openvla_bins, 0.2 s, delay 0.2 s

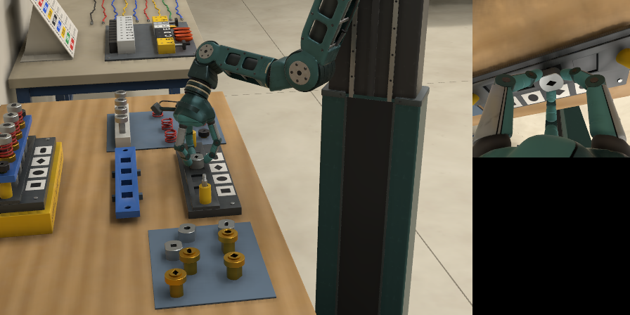R -98 -2 1846, 1 92 40, 63 -32 71, 34, tips 0 -26 153, 22 13 153, -22 12 152. Base. Camera 1627, -1 -92 -40

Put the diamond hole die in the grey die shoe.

128 131 129 128 128 128 33 128 128 128 127 128 128 128 128 128 128 128 128
